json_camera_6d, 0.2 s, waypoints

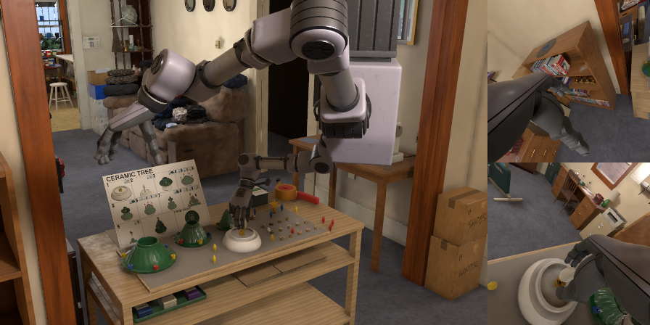R 1 238 1918, 0 95 31, -38 29 -88, 48, tips 15 15 124, 23 79 125, 5 78 125, -11 40 66, -27 38 60. L -244 -9 1065, 0 95 31, 98 7 -20, 96, tips 15 12 123, 26 -105 124, 5 -106 125, -16 -106 122, -40 -102 103. Base. Camera 1788, 0 -95 -31
{"right": {"position": [0.001, 0.238, 1.918], "rotation": [0.927, 0.120, -0.357, -0.376, 0.286, -0.881], "gripper": 0.048, "thumb": [0.015, 0.015, 0.124], "index": [0.023, 0.079, 0.125], "middle": [0.005, 0.078, 0.125], "ring": [-0.011, 0.040, 0.066], "little": [-0.027, 0.038, 0.060]}, "left": {"position": [-0.244, -0.009, 1.065], "rotation": [0.212, -0.302, 0.929, 0.977, 0.065, -0.202], "gripper": 0.096, "thumb": [0.015, 0.012, 0.123], "index": [0.026, -0.105, 0.124], "middle": [0.005, -0.106, 0.125], "ring": [-0.016, -0.106, 0.122], "little": [-0.040, -0.102, 0.103]}, "base": [0.000, 0.000, 0.000]}

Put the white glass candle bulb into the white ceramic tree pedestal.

{"right": {"position": [0.001, 0.238, 1.918], "rotation": [0.927, 0.119, -0.357, -0.376, 0.286, -0.881], "gripper": 0.039, "thumb": [0.015, 0.019, 0.124], "index": [0.023, 0.074, 0.125], "middle": [0.005, 0.074, 0.125], "ring": [-0.011, 0.040, 0.067], "little": [-0.027, 0.038, 0.060]}, "left": {"position": [-0.244, -0.009, 1.065], "rotation": [0.212, -0.302, 0.929, 0.977, 0.065, -0.202], "gripper": 0.096, "thumb": [0.015, 0.012, 0.123], "index": [0.026, -0.105, 0.124], "middle": [0.005, -0.106, 0.125], "ring": [-0.016, -0.106, 0.122], "little": [-0.040, -0.102, 0.103]}, "base": [0.000, 0.000, 0.000]}
